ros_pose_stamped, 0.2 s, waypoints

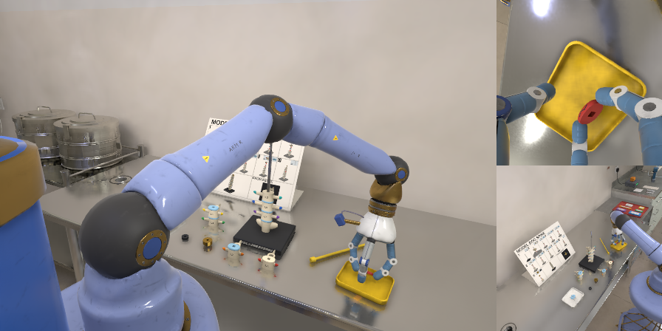R 355 -432 36, -23 13 -97, 84 -48 -26, 46, tips 0 -37 147, 24 15 147, -23 14 147. Base. Camera -270 -190 525, 93 8 -35, 10 -99 4
pose: {position: {x: 0.3545, y: -0.4320, z: 0.0364}, orientation: {x: -0.857, y: -0.499, z: 0.067, w: 0.113}}
gripper: {position: 0.0456}
thumb: {thumb_x: 0.0000, thumb_y: -0.0371, thumb_z: 0.1469}
index: {index_x: 0.0238, index_y: 0.0147, index_z: 0.1471}
middle: {middle_x: -0.0233, middle_y: 0.0142, middle_z: 0.1468}
base: {forward: 0.0000, left: 0.0000, turn_left: 0.000}

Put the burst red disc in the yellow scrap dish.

pose: {position: {x: 0.3551, y: -0.4319, z: 0.0262}, orientation: {x: -0.857, y: -0.499, z: 0.066, w: 0.112}}
gripper: {position: 0.0298}
thumb: {thumb_x: 0.0000, thumb_y: -0.0376, thumb_z: 0.1466}
index: {index_x: 0.0187, index_y: 0.0141, index_z: 0.1458}
middle: {middle_x: -0.0171, middle_y: 0.0128, middle_z: 0.1450}
base: {forward: 0.0000, left: 0.0001, turn_left: 0.000}
